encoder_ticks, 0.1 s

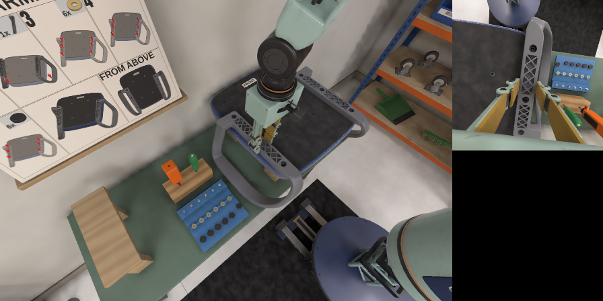R joints 73 42 120 -1 19 18, 215 -630 245, -1 0 -100, 100 -1 -1, 46. Torso joints 155. Base. Camera 544 -409 841, -31 -39 -87, -78 63 -1
2884,2526,3410,2037,2260,2253,46,155,0,0,2048

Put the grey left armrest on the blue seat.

2891,2526,3416,2077,2246,2209,25,155,0,0,2048
